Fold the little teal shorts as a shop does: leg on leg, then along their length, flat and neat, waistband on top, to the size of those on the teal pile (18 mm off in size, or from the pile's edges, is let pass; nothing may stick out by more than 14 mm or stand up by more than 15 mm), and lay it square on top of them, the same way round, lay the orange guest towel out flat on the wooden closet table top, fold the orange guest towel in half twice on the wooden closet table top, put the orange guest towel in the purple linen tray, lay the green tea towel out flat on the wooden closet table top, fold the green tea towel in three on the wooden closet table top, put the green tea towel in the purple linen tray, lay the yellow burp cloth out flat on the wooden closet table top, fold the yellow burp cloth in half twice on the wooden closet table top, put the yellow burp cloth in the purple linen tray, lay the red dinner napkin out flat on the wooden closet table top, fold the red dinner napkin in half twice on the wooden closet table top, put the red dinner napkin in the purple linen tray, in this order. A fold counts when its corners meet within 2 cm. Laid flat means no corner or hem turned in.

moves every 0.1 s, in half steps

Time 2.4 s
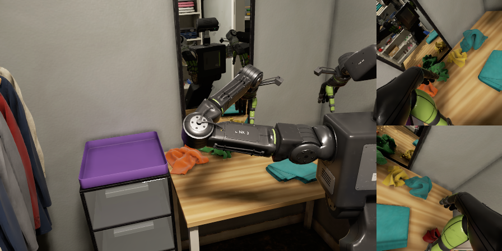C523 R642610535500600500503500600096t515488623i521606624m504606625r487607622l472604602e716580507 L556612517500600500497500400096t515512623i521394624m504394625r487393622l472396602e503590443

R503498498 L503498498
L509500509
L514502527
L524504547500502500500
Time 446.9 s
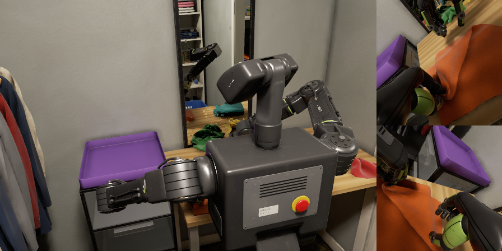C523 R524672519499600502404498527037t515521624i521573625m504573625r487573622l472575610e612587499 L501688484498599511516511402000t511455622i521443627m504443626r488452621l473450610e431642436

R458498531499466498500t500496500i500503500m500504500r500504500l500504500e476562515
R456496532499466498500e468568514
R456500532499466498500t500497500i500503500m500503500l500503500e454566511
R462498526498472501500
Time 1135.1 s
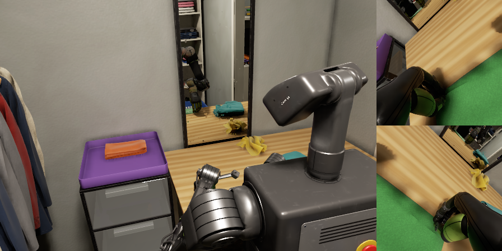C523 R563692503500600501474499597000t515545621i520553624m504554623r488553622l473555609e625669432 L511692491500600501516501401000t517457622i521442625m504442625r488445622l472443609e483669401

Rr500499500 Lt500491497i499507498m500504499
Ri500495499 Lt500492497i499506498l500501500
Rt502507498l500499500 L499500498t500494498m500503499r500502500l500501500
Rt502506498 Lt499497499i500504499m500502499l500501500
Rt501506498r500499500l500499500 Lt499498499i500503499
R500498497497500500500t500491503i500506502m500504503r500506500l500506500 Lt499499500i500502500
R499494496496500498500i500507502m500505503l500506500 Lt499500500m500501500
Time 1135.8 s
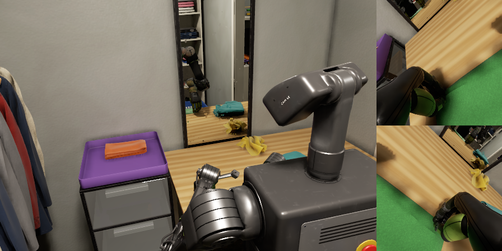C523 R563692503500600501474499597000t515544622i521553624m504554624r488553622l472555609e625669432 L511692491500600501516501401001t517459623i521442625m504443625r487446622l472445609e483669401

R499492496494500499500t500491503i500509502m500507503r500507500l500506500
R499492496t500493501m500506501r500504500l500504500 Lt499500501l500501500
R501492494497500500500t500497501i500501500 Lt499501501i500501500
R501494492t500496500i500501499m500503499r500504500l500504500 Lt499502501r500501500
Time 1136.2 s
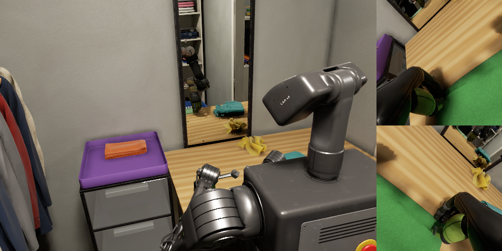C523 R563691502501600498474503597013t515534625i521561626m504562626r488560622l473561609e624668433 L511692491500600502516501401001t516459623i521443625m504443625r487447622l472445609e483669401

R503496490503500500500t500499500i500500499m500500499r500502500l500502500 Lr500502500l500501500
R503496490t500496500i500504500m500502500r500505500l500505500
R503498490503500500500t500498500i500502500m500501500r500502500l500502500
Rt500496500i500504500m500503500r500504500l500504500
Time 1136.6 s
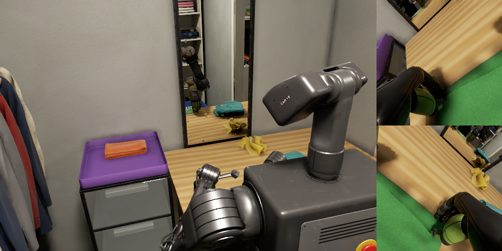C523 R564691500500600499474501597018t515531625i521563626m504563626r488564622l473566609e625669432 L511692491500600502516502401002t516460624i521443625m504443625r487448622l472446609e483669401

R500498497503500500500
Lt499502501
R500500497
R500502497
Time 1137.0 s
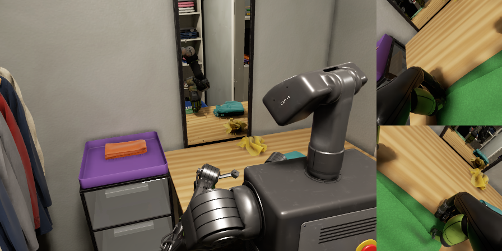C523 R564691500500600500474500597022t515528625i521566625m504565625r487567622l473568609e626669431 L511692491500600502516502401002t516459624i521443625m504443625r487448622l472446609e483669401

R500504497
R500506497503500500500 Ll500501500
R499508498 Lm500502500
R499506498
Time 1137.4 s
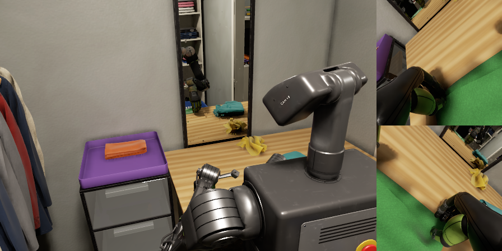C523 R564692500500600502474498597023t515528625i521566625m504565625r487567622l473568609e626670430 L511692491500600502516502401002t516460624i521443625m504443625r487448622l472447609e483669401

R502508499
R502508499 Lr500501500
hold
Rt501500500
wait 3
Rt501500500
R500506497
R500502497
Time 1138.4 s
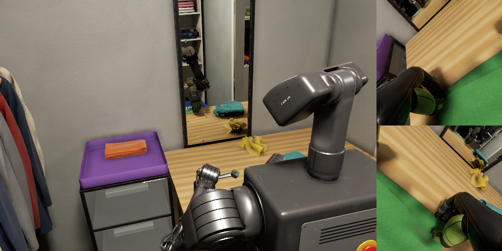C523 R564692500500600501474499597023t515528624i521566625m504565625r487567622l473568609e626670430 L511692491500600502516502401002t516460624i521443625m504443626r487449622l472447609e483669402

R500498497
R500492497t501500500
R500486497
R502482499
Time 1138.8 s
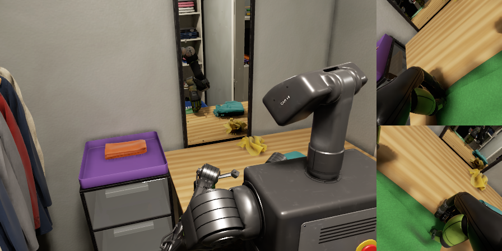C523 R564690500500600501474499597023t516528624i521566625m504565625r487567622l473568609e626669431 L511692492500600502516501401002t516460624i521443625m504444626r487449622l472447609e483669402

R502484499t500499500i500501500m500501500r500501500l500501500
hold
R499494496t499497500i500502500m500503500r500502500l500503500
R501494492i500502500r500502500
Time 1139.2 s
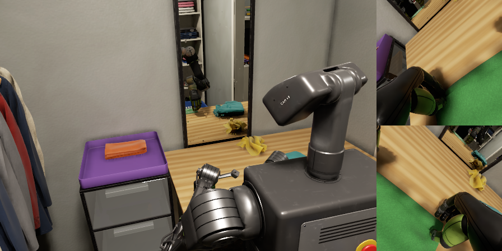C523 R564688499500600502474498597028t515525624i521568625m504568625r487568622l473571609e626669431 L511692491500600502516502401002t516460624i521443625m504444626r487449622l472447609e483669402

R503496488t500497500i500503500m500504500r500503500l500503500
R505498486t500498500l500502500
R503498488t500498500i500503500r500503500l500503500
R500498493m500501500l500502500
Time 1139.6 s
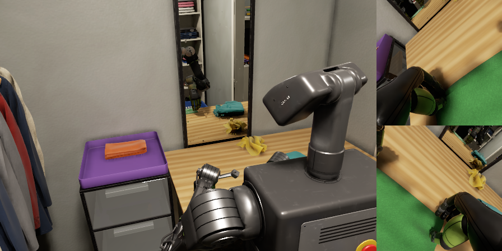C523 R565688497500600502474498597032t515523624i521571625m504571625r487571622l473573609e627670430 L511692491500600502516502401002t516460624i521443625m504444626r487449622l472447609e483669402

Rr500501500
R499498498t500499500
R500500497
R500504497
R500510500
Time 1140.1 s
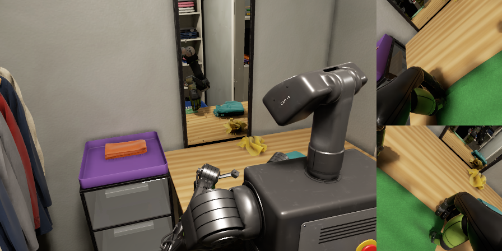C523 R564689497500600502474498597034t515522624i521572625m504571625r487572622l473574609e627670430 L511692491500600502516502401002t516460624i521443625m504444626r487449622l472447609e483669402

R500512500
R500514500
R499512498
R499510498
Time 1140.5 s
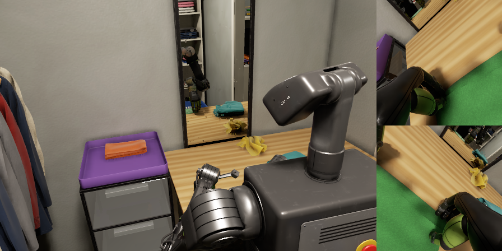C523 R564691498500600502474498597034t515522624i521572625m504571625r487572622l473574609e627670429 L511692491500600502516502401002t516460624i521443625m504444626r487449622l472447609e483669402

R500510497
hold
hold
Rt502501501
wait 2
Rt502501500
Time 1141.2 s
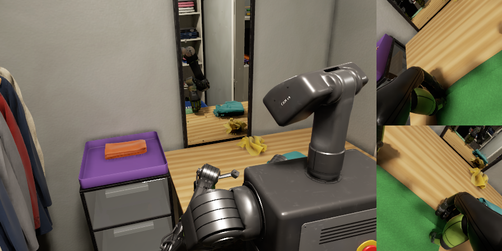C523 R564691498500600501474499597034t514522624i521572625m504571625r487572622l473574609e627670429 L511692491500600502516502401002t516460624i521443625m504444626r487449622l472447609e483669402

hold
Rt502502500i500499500r500499500l500499500
R500510500
Rt501503500m500499500r500494500l500494500
R500508500t501510498i500496499m500497499
R500508500t502517496i500493498m500495498r500495500
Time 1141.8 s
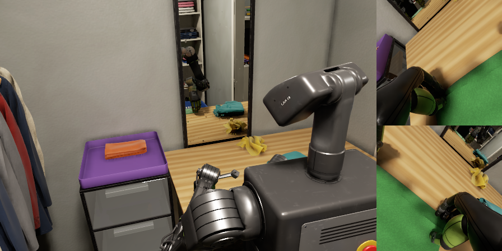C523 R564692498500600501474499597029t514525624i521569625m504569625r487566622l473569609e627670429 L511692491500600502516502401002t516460624i521443625m504444626r487449622l472447609e483669402

R501508502t502519495i500492498l500498500
R501506502i500494499m500497500l500498500
R501502502m500497500r500498500l500498500
Rt500504500i500496500r500498500l500498500
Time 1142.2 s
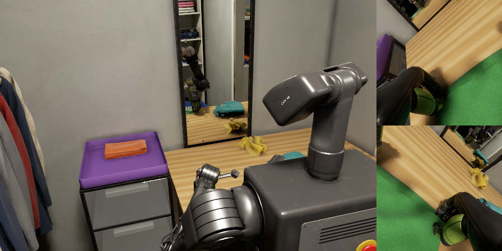C523 R564692499500600502474498597008t516540620i521562624m504565624r487564622l473566609e627670429 L511692491500600502516501401002t516460624i521443625m504444626r487449622l472447609e483669402

Rt500503500m500497500r500497500l500497500
Rt500504499i500496499
R502502499t500505499i500496499m500496500r500497500l500497500
Ri500496499
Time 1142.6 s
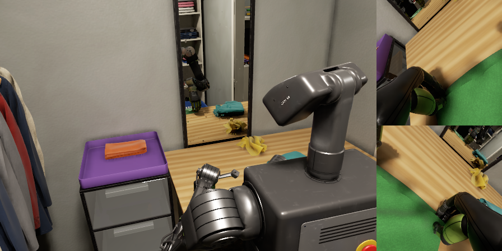C523 R564692499500600502474498597005t516541621i521560624m504563624r487561622l473563609e627670429 L511692491500600502516502401002t516460624i521443625m504444626r487449622l472447609e483669402

R500502497i500496499r500498500l500498500
R500502497t500505498i500495499m501496499r500498500l500498500
Rr500498500l500498500
hold
Rt500504499r500498500l500499500
Rt500503500m500497500
Rt500502500i500497500
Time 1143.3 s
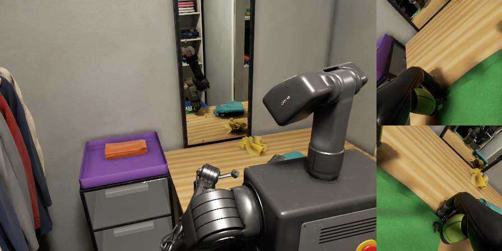C523 R564692499499600502474498597004t516542621i521559624m504562625r487558622l473560609e627670429 L511692491500600502516502401002t516460624i521443625m504444626r487449622l472447609e483669402

Rl500499500
Rt499500501i500498500r500498500l500498500
Rt499498501i500499500
Rt499498501
Rt499495501i500501500m500499500r500502500l500502500 L500502497t499502500m500500499r500498500l500497500
R500502497t499493502i500502501m500501501r500505500l500505500 Lt499504500i500499500m500499500r500494499l500495500
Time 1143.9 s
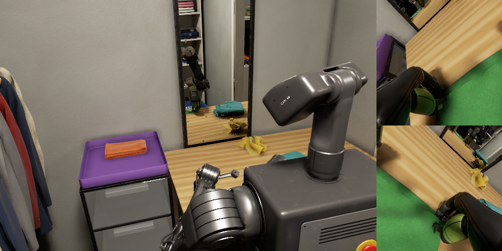C523 R564692499499600502474498597006t516539622i521559625m504561625r487557622l473559609e627670429 L511692491500600502516501401002t516460624i521443625m504443625r487448622l473446609e483669402

Rt499492502i500503501r500506500l500506500 Lm500498500r500493499l500495500
Rt499492502m500502500 Lt498505501l500495500
Rt499492502
Rt499491502i500502500m499503500r500502500l500502500 L500500497t498506501i500499500m500499499r500498500l500497500
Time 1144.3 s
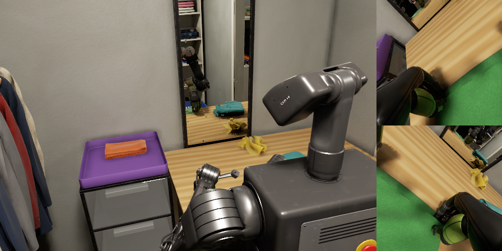C523 R564692499499600502474498597012t515535624i521562626m504562625r487562622l473564609e626670429 L511692491500600502516501401006t516462624i521442625m504441626r487441621l473440609e483669402

Rt500491502 L500498497
R503500498t500490501m500502500r500502500l500502500 L500498497t499507501i500498500m500498499r500498500l500498500
Rt500490501i500501500 L500496497t499506501m500499500
R500498497t500490501i500502500m500502500r500502500l500502500 L500494497t500507501i500497500m500498501r500498500l500497500
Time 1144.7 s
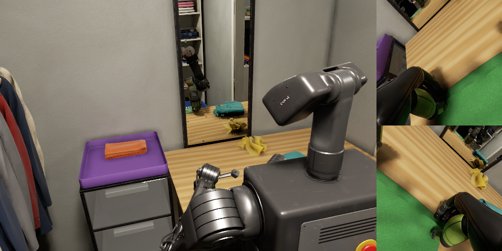C523 R564691499500600502474498597022t515527624i521564626m504564625r487564622l473567609e627670430 L511691491500600501516501401014t514468625i521440625m504439625r487439621l473438609e483669402

R500496497 L500492497i500498500l500498500
R500494497t500493500i500503500m500502500r500503499l500502500 L500490500t500504500i500498500m500498500r500498500l500498500
R503490498t500496500l500502500 L500488500t500499500
R503486498t500499500m500502500r500502500l500502500 L502484499t501498499i500498500r500498500l500498500
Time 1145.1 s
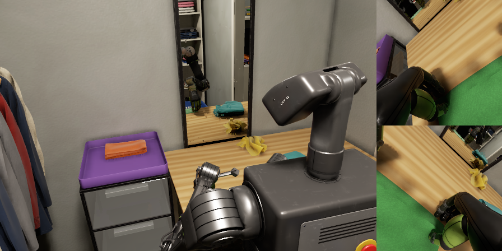C523 R564690499500600501474499597031t515520625i521567626m504567625r487567621l473569609e626670430 L511690491500600501516501401020t514472625i521438625m504437625r487437621l473435609e483668402

R502480499t500505500m500501500 L500480497m500499500
R500478497501498502500t500502499i500504500m500504500r500504500l500504500 L499478496t500503499i500495500m500495500r500495500l500495500
R500478493506498501500l500504500 L501480492506502501500
R503480483510496503500t500493500i500509500m500509500r500509500l500509500e520502493 L503482480511504502500t500509500i500491500m500491500r500491500l500491500
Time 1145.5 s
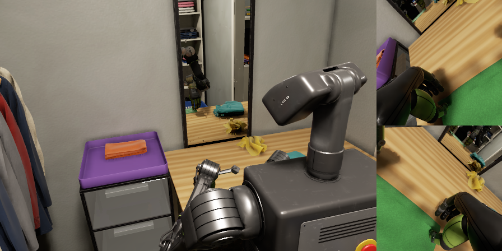C523 R564686498499600504473496596033t515522624i521570626m504571625r487571621l473573609e627669430 L511686490500600504515504401026t515474624i521433625m504433625r487432621l473430609e482668402

R505484466515494504500i500508500m500508500l500508500 L508484457517506503500t500509500i500491500m500491500r500491500l500491500
R507486452519492506500t500492500i500508500m500508500r500508500l500508500 L512484439520508503500t500508500i500492500m500492500r500492500l500492500
R509488444520492507500t500491500i500509500m500509500r500509500l500505500 L515486429521508502500t500511500i500489500m500489500r500489500l500492500
R510490446520492507500l500506500 L514492431521508502500t500507500i500493500m500493500r500493500l500493500e471514427
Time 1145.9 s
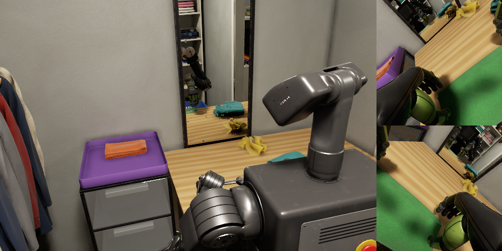C523 R565683489494598518468481593055t515512625i521582626m504582625r487582622l473583610e635672423 L514683478499598519510519402050t515485624i521421625m504420625r487420621l473419610e478672390

R507496452520492507500t500491500i500509500m500508500r500508500l500508499 L509498441521508502500t500511500i500489500m500489500r500489500l500489499
R506502461521492509500m500506500r500506500l500507499 L506504454523508501500t500506500i500494500m500494500r500494500l500493500
R507510465524492509500t500494500i500506500m500506500r500506500l500506499 L504510462524510499500t500508500i500492500m500492500r500492500l500493499
R506514468524492509500t500494500i499505500m500506500r500506500l500505499 L506514464527510500500t501507500i500494500m500494500r500494500l500496499
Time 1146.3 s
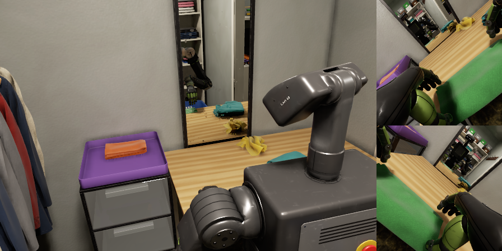C523 R567684481486593534465463586071t515504625i522590626m504590625r487590622l472592608e644675411 L515684469500593536503536407069t515495624i521411626m504411625r487411621l473409609e473674374

R505518469525490511500l500503499 L505516466529508499500i500495500m500495500r500495500l500496498
R504520472527490513500t500495500i500504500m500505500r500505500l500504498 L503520470529508499500t500506500i500495500m500495500r500495500l499495498
R506522474525490511500m500503500r500503500l500503499 L501522477528510502500
R505524479525492511500t500497500i500503500m500503500r500503500l500503499 L500522483527508500500t500504500i500497500m500497500r500496500l499495498
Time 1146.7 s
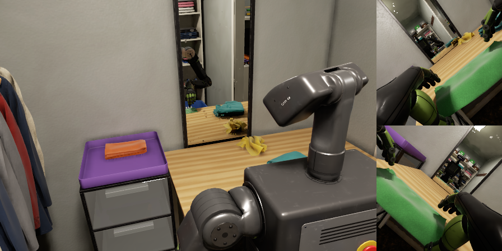C523 R567688476475583549463445575081t515498625i521594626m504595625r487596622l473595607e652675396 L516688464502583555497555417081t515502624i521405626m504405625r487405621l472404607e471673356

R503522488524494512500 L502522489526506498500i500498500
R502522493523496511500 L502522493526504498500t500501500
R500520497523498511500 L503520498524502499500
R500520497521500512500 L502518499524502499500
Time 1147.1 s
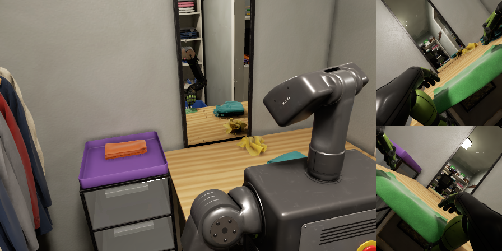C523 R567692475468571562466430563084t515497625i521596626m504596625r487597622l472598606e649676381 L516692464505572570495570429084t515503624i521403626m504404625r487403621l472403606e481675344

R499520498521500512500 L502520499524500499500
R499520498521500512500 L503522498523500498500
R499524498520500510500 L504524499523500498500
R498524497517500510500 L502522499520500497500
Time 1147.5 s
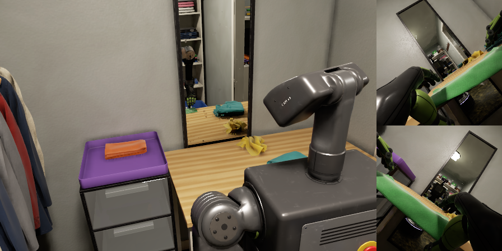C523 R567697475462559572472419552084t515497625i521596626m504596625r487597622l472598606e625679362 L517696463506559581496581442084t515503624i521403626m504404625r487403621l472402606e509679337

R498518497515500507500 L502518499516500498500
R497510500511500505500 L501510502512500499500
hold
R500498503501500502500
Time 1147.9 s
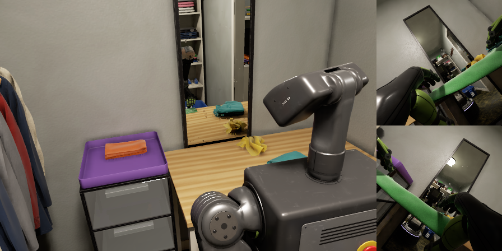C523 R567699474460553575475415546084t515497625i521596626m504596625r487597622l472598606e611678358 L517698463506553585497585447084t515503624i521403626m504404625r487403621l472402606e523678339

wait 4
L500500503
hold
L500500503
L500500503
hold
hold
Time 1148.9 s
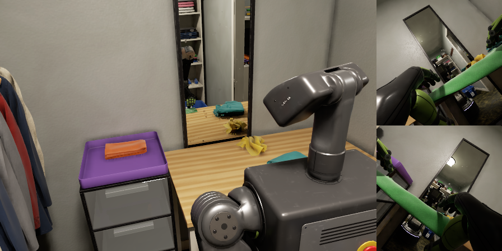C523 R567699474460553575475415547084t515497625i521596626m504596625r487597622l472598606e611678358 L517698464506553585497585447084t515503624i521403626m504404625r487403621l472402606e523678339

R500504500 L500502500e494500499
R500508500e506502501 L500508500e494500499
R500512500e507502502 L500512500e497502502
R500514500e502502503 L501516502e500502503
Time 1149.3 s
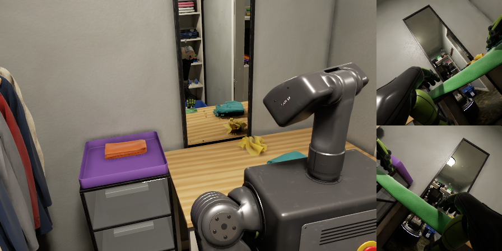C523 R567700474460553575475415547084t515497625i521596626m504596625r487597622l472598606e611678358 L517700463506553585497585447084t515503624i521403626m504404625r487403621l472402606e522678339

R500514500e500500503 L501516502e498502504
R500514500e502502503 L498512501e498502504
R500510500e507502502 L498508501e494502502
Re510502503 L501506502e493500500
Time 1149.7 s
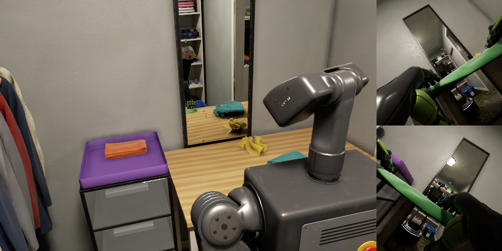C523 R567703474460553575475415546084t515497625i521596626m504597625r487597622l472598606e612678359 L517703464506553585497585447084t515503624i521403626m504404625r487403621l472402606e521679340

R500502503 L501502502e492500499
R499500506 Le490500500
R497500510e510504510 L500500503
R497500512i500499499e515506514 L498500504500500500500e490502500
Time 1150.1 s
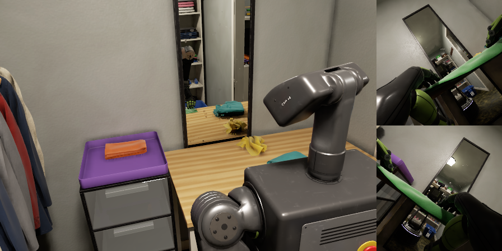C523 R566703475460553575475415546085t515497625i521597626m504597625r487597622l472598606e613679360 L517703464506553585497585447085t515503624i521403626m504404625r487403621l472402606e520679339

R498502514m501499500e511506515 L499500506e488502501
R498500514e508506514 L499500506m501500500e488502501
R498500514e508504514 Le490502503
R499500513e509504513 L498500504
